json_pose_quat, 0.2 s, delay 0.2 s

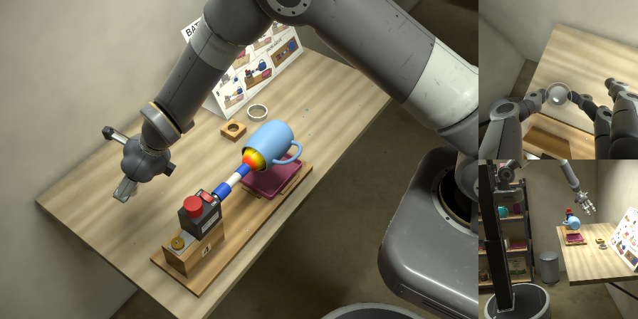R 727 141 174, 45 13 -88, 19 -98 -5, 35, tips 0 -30 176, 30 94 177, 0 28 178, -30 95 177. Base. Camera 139 567 1056, 35 -53 -77, -85 -52 -3
{"arm": {"position": [0.727, 0.141, 0.174], "rotation": [0.048, -0.967, -0.087, -0.236], "gripper": 0.035, "thumb": [0.000, -0.030, 0.176], "index": [0.030, 0.094, 0.177], "middle": [0.000, 0.028, 0.178], "ring": [-0.030, 0.095, 0.177]}, "base": [0.000, 0.000, 0.000]}

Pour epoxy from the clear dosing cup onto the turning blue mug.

{"arm": {"position": [0.706, 0.115, 0.242], "rotation": [0.018, -0.973, 0.061, -0.223], "gripper": 0.020, "thumb": [0.000, -0.022, 0.174], "middle": [0.000, 0.017, 0.175]}, "base": [0.000, 0.000, -0.001]}
